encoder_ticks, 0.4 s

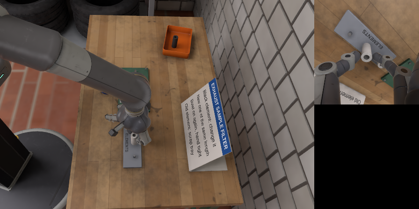R joints 8 48 28 98 -44 49 -127, 617 121 939, 0 0 -100, -86 50 0, 26, tips 0 -26 176, 30 119 162, 0 23 178, -30 123 158. Torso joints 870. Camera 765 -289 1824, -10 53 -84, 95 29 7
2144,2597,2363,3163,1545,2603,602,26,0,-26,176,30,119,162,0,23,178,-30,123,158,870

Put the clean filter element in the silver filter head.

2143,2601,2360,3164,1543,2595,606,4,0,-15,172,30,119,161,0,7,173,-30,118,162,871
